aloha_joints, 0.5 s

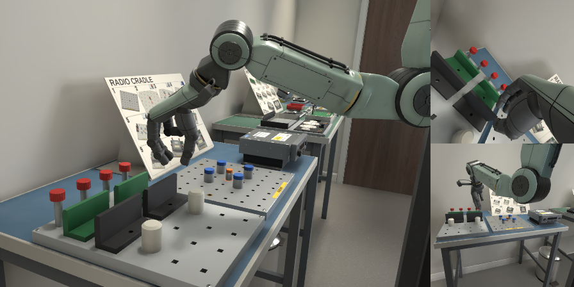R joints 25 3 106 -24 -78 15, 493 -282 948, -17 -16 -97, 68 -73 0, 23, tips 20 35 148, 31 77 150, 8 77 150, -14 48 80. Torso joints 789. Base. Camera 737 384 1157, -44 -87 -24, -90 44 5
[0.443, 0.048, 1.856, -0.415, -1.360, 0.268, 0.20, 0.020, 0.035, 0.148, 0.031, 0.077, 0.150, 0.008, 0.077, 0.150, -0.014, 0.048, 0.080, 0.789, 0.000, 0.000, 0.000]

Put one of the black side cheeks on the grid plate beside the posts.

[0.367, 0.125, 1.746, -0.507, -1.393, 0.375, 0.20, 0.020, 0.036, 0.148, 0.031, 0.077, 0.150, 0.008, 0.078, 0.150, -0.013, 0.048, 0.080, 0.789, 0.000, 0.000, 0.000]
